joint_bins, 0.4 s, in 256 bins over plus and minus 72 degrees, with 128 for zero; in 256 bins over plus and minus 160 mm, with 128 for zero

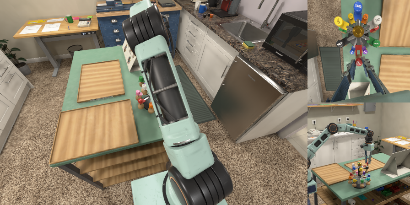R joints -12 49 -30 61 23 75 149, 657 -28 223, 0 0 -100, -28 96 0, 25. Torso joints 431. Base. Head -15 50. Camera -5 115 703, 62 -17 -77, -26 -97 0

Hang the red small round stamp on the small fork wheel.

127 125 128 134 127 125 127 38 128 128 128 128 128 128
